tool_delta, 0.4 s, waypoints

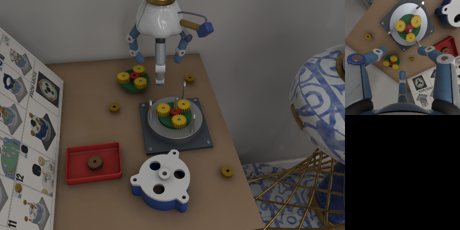R -7 417 502, 0 100 0, -84 0 -55, 75, tips 0 -46 146, 39 23 147, -39 23 146. Base. Camera 565, 4 75 66, 100 -5 0

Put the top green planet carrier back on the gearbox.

R412503540500500532511t500496500i505503500m495503500 B500500500
